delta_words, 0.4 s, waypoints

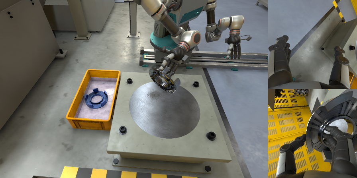R 139 473 555, -66 41 -63, 30 91 29, 39, tips 0 -23 143, 23 41 148, 0 34 148, -23 41 148. L 685 606 859, 0 80 -59, -77 -38 -52, 126, tips 0 76 145, 23 -74 147, 0 -74 147, -23 -74 147. Base. Camera 931, -1 74 68, 100 1 0

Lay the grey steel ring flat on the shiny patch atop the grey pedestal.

R up 4 away 2 tipaway 0 close 15t500521491i500477496m500476494r500478496 L up 1 tipaway 0 B510510539
